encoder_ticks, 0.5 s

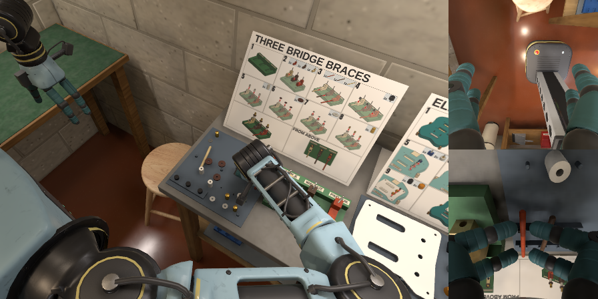R joints 75 62 -99 115 52 -62 -25, 488 -242 877, 39 -1 -92, 1 100 0, 11, tips 19 -13 109, 19 14 109, -19 14 109, -19 -14 109. L joints -7 126 13 140 -63 65 -39, 318 250 1047, 0 0 -100, 0 -100 0, 112, tips 19 66 131, 19 -66 131, -19 -66 131, -19 66 131. Torso joints 732. Base. Camera 93 -344 1553, 51 29 -81, 52 -86 2
2898,2755,925,3359,2636,1343,1763,11,19,-13,109,19,14,109,-19,14,109,-19,-14,109,1964,3487,2196,3645,1336,2790,1603,112,19,66,131,19,-66,131,-19,-66,131,-19,66,131,732,0,0,2048

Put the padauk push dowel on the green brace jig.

2882,2745,919,3344,2617,1358,1771,11,19,-13,110,19,14,108,-19,14,109,-19,-14,109,1964,3487,2196,3645,1336,2790,1603,112,19,66,131,19,-66,131,-19,-66,131,-19,66,131,732,0,0,2048
